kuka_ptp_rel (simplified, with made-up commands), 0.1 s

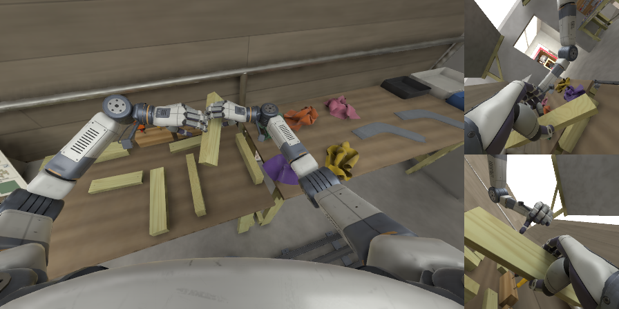R joints 48 8 -33 59 118 -68 -101, 623 76 266, 19 83 -53, -28 56 78, 57, tips 15 9 124, 21 81 125, 4 82 125, -12 82 121, -27 83 110. L joints 42 49 -35 101 120 -61 -77, 526 123 306, 27 -56 -78, 18 83 -53, 59, tips 15 -10 124, 21 -84 125, 4 -84 125, -12 -85 122, -26 -83 111. Torso joints 739. Base. Head 0 52. Camera 126 -2 684, 62 0 -79, 0 -100 0

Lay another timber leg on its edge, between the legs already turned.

R: PTP_REL {A1 -0.21, A2 0.20, A3 0.00, A4 0.65, A5 -0.04, A6 0.16, A7 0.25}
R: GRIP(41.9)
L: PTP_REL {A1 -0.08, A2 0.17, A3 0.05, A4 0.41, A5 -0.05, A6 0.18, A7 0.18}
L: GRIP(58.9)
SET_base({forward -0.8, left -0.4, turn_left -0.90})
